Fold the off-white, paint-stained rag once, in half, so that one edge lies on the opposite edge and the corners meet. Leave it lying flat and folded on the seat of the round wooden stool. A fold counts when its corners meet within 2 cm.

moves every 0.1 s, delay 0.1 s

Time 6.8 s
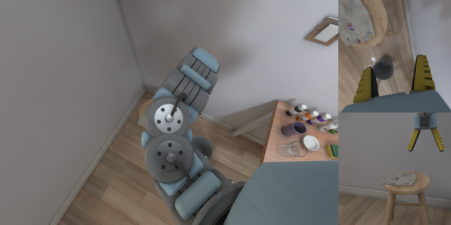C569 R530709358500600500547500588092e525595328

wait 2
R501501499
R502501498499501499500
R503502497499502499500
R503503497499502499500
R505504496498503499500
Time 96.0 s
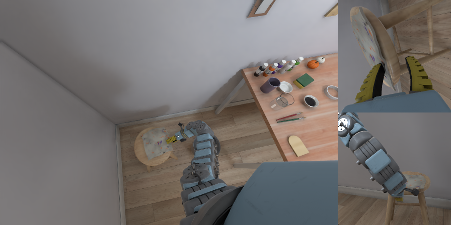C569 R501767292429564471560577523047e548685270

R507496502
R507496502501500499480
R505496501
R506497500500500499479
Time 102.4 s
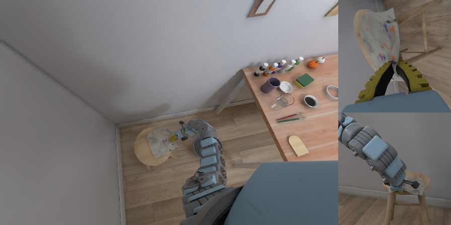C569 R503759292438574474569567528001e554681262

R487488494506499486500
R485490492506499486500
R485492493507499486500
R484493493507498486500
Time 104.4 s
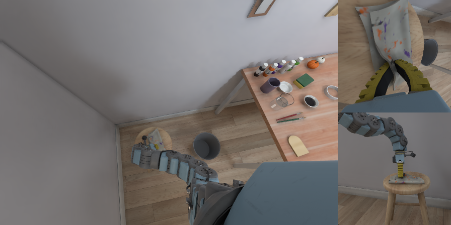C569 R474758278543588523578452540001e499682252

R490499495507499486500
R490499495506499489500
R494499496504499492500
hold
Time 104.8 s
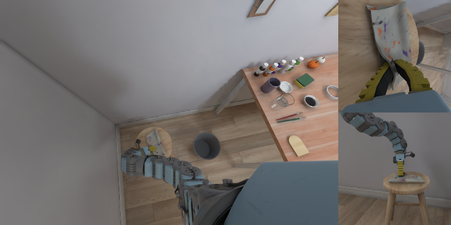C569 R470758276556577530568436536001e484683247

R500500500
hold
hold
hold
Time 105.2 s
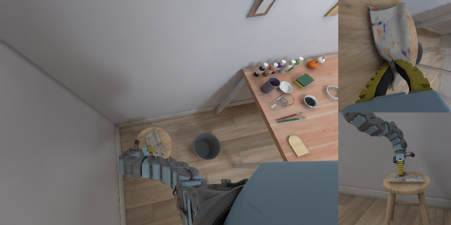C569 R470758276557576531567436536001e483683247

hold
hold
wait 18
R497498499497500506511
R495496497493500512518
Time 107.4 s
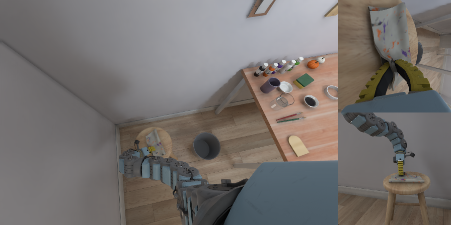C569 R470758276556577530568437537001e485683247

R497497498492500513500
R496500498492500513512e527496512
R495501497492500514500
R496501497492500514506
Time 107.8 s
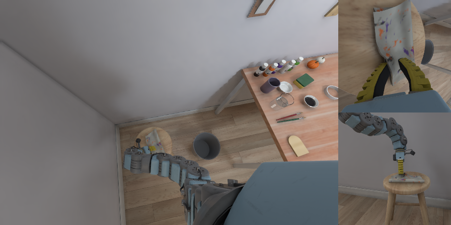C569 R468757275539590521579456543025e498681252

R495501497492500514500
R495502497492500514505
R497502498492500514500
R497502498493500514500
